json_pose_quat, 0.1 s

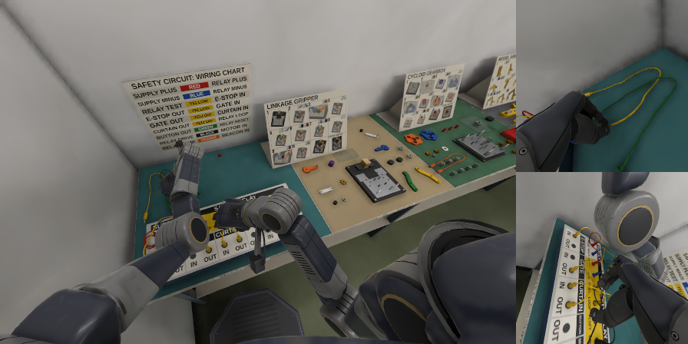R 335 13 177, 21 -4 -98, 36 93 4, 43, tips 15 18 125, 24 76 125, 7 76 125, -10 40 66, -21 39 60. L 589 244 40, 8 3 -100, 29 -96 -1, 0, tips 14 -38 125, 17 -52 126, 6 -45 65, -10 -42 58, -21 -41 52. Base. Head -11 52. Camera 108 -15 708, 61 -12 -78, -19 -98 0
{"right": {"position": [0.335, 0.013, 0.177], "rotation": [0.109, 0.186, 0.976, 0.000], "gripper": 0.043, "thumb": [0.015, 0.018, 0.125], "index": [0.024, 0.076, 0.125], "middle": [0.007, 0.076, 0.125], "ring": [-0.010, 0.040, 0.066], "little": [-0.021, 0.039, 0.060]}, "left": {"position": [0.589, 0.244, 0.040], "rotation": [0.011, -0.988, -0.146, -0.043], "gripper": 0.000, "thumb": [0.014, -0.038, 0.125], "index": [0.017, -0.052, 0.126], "middle": [0.006, -0.045, 0.065], "ring": [-0.010, -0.042, 0.058], "little": [-0.021, -0.041, 0.052]}, "base": [0.000, 0.000, 0.000], "head": [-0.192, 0.899]}

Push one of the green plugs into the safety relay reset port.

{"right": {"thumb": [0.015, 0.017, 0.125], "index": [0.024, 0.077, 0.125]}, "left": {"position": [0.592, 0.234, 0.020], "rotation": [0.009, -0.984, -0.175, -0.040], "thumb": [0.016, -0.049, 0.122], "index": [0.018, -0.043, 0.123], "middle": [0.006, -0.044, 0.064], "ring": [-0.010, -0.043, 0.057]}, "head": [-0.190, 0.898]}
